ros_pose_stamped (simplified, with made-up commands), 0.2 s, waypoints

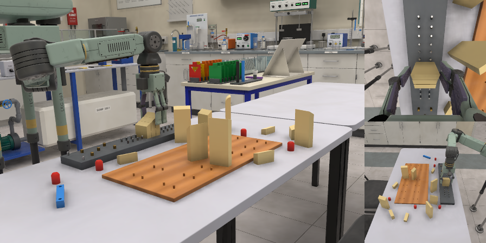R 615 162 828, 1 -1 -100, 100 -2 1, 67. Base. Camera 1468 -701 1081, -63 75 -22, 77 64 -4
pose: {position: {x: 0.6152, y: 0.1619, z: 0.8276}, orientation: {x: 0.712, y: 0.702, z: 0.000, w: 0.005}}
gripper: {position: 0.0673}
base: {forward: 0.0000, left: 0.0000, turn_left: 0.000}

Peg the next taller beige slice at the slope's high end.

pose: {position: {x: 0.6152, y: 0.1619, z: 0.8376}, orientation: {x: 0.712, y: 0.702, z: -0.001, w: 0.004}}
